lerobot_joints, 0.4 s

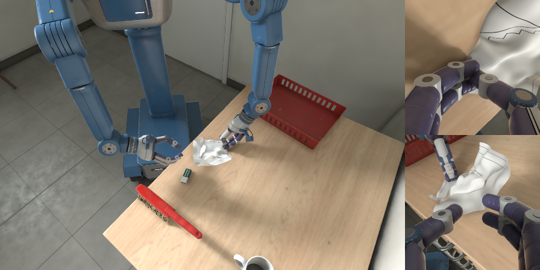R joints 87 -15 69 97 -62 -64, 520 109 87, 1 91 -40, 99 -7 -13, 22, tips 0 -20 146, 12 19 147, -12 19 146. L joints 98 31 88 55 -30 17, 467 302 18, 10 -48 -87, 18 -85 49, 0, tips 0 4 145, 12 0 146, -12 -2 146. Torso joints 689. Camera 997 153 799, -60 6 -80, 13 99 -2
{"right_j1.pos": 87.0, "right_j2.pos": -14.9, "right_j3.pos": 69.0, "right_j4.pos": 97.5, "right_j5.pos": -61.6, "right_j6.pos": -63.8, "right_grip.pos": 17, "right_thumb_x.pos": 0.0, "right_thumb_y.pos": -20.0, "right_thumb_z.pos": 145.9, "right_index_x.pos": 11.5, "right_index_y.pos": 19.1, "right_index_z.pos": 146.8, "right_middle_x.pos": -11.5, "right_middle_y.pos": 18.6, "right_middle_z.pos": 146.4, "left_j1.pos": 97.8, "left_j2.pos": 31.4, "left_j3.pos": 87.6, "left_j4.pos": 55.5, "left_j5.pos": -30.1, "left_j6.pos": 17.4, "left_grip.pos": 0, "left_thumb_x.pos": 0.0, "left_thumb_y.pos": 3.9, "left_thumb_z.pos": 144.5, "left_index_x.pos": 11.5, "left_index_y.pos": -0.1, "left_index_z.pos": 146.4, "left_middle_x.pos": -11.5, "left_middle_y.pos": -1.6, "left_middle_z.pos": 145.8, "t1.pos": 688.7}

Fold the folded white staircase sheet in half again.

{"right_j1.pos": 87.0, "right_j2.pos": -15.0, "right_j3.pos": 69.1, "right_j4.pos": 97.6, "right_j5.pos": -61.6, "right_j6.pos": -63.9, "right_grip.pos": 17, "right_thumb_x.pos": 0.0, "right_thumb_y.pos": -20.7, "right_thumb_z.pos": 145.8, "right_index_x.pos": 11.5, "right_index_y.pos": 18.5, "right_index_z.pos": 146.8, "right_middle_x.pos": -11.5, "right_middle_y.pos": 18.8, "right_middle_z.pos": 146.4, "left_j1.pos": 99.1, "left_j2.pos": 35.1, "left_j3.pos": 89.7, "left_j4.pos": 58.8, "left_j5.pos": -32.4, "left_j6.pos": 15.0, "left_grip.pos": 0, "left_thumb_x.pos": 0.0, "left_thumb_y.pos": 3.4, "left_thumb_z.pos": 143.0, "left_index_x.pos": 11.5, "left_index_y.pos": -1.6, "left_index_z.pos": 144.9, "left_middle_x.pos": -11.5, "left_middle_y.pos": -3.0, "left_middle_z.pos": 144.8, "t1.pos": 688.6}
